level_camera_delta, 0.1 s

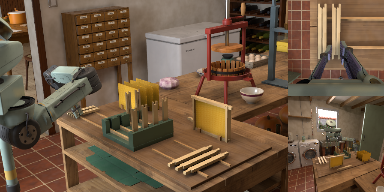R -376 724 1986, 33 91 27, 63 1 -78, 23. Base. Camera 1583, -2 31 95, 100 5 0

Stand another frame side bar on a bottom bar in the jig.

R501493499500500500477 B500500500
